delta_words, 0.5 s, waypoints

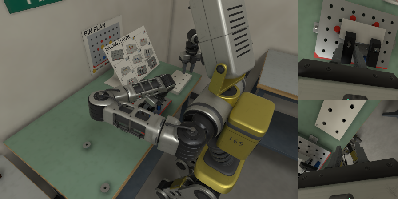R 238 582 889, 0 100 0, 96 0 28, 36. L 5 639 650, -38 89 24, 54 0 84, 28. Base. Camera 740, 2 67 74, 100 -2 0

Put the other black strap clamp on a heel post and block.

R right 0 L down 11 close 28 B500500500
